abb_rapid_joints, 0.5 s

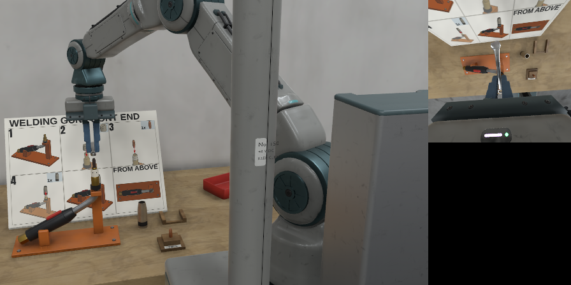R joints -30 41 4 74 -3 66 34, 575 327 1035, 0 0 -100, 0 -100 0, 8. Torso joints 555. Base. Camera -571 330 1373, 93 -25 -28, -26 -97 1
MoveAbsJ [-29.8,40.7,4.3,73.8,-2.8,65.7,33.9], vmax, fine, tool0;
g_MoveTo 8.0;
Set_torso [555.0];
Set_base [0.0,0.0,0.0];

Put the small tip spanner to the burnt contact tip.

MoveAbsJ [-29.8,41.1,4.2,74.1,-2.8,65.1,34.3], vmax, fine, tool0;
g_MoveTo 0.0;
Set_base [-0.1,0.0,0.0];
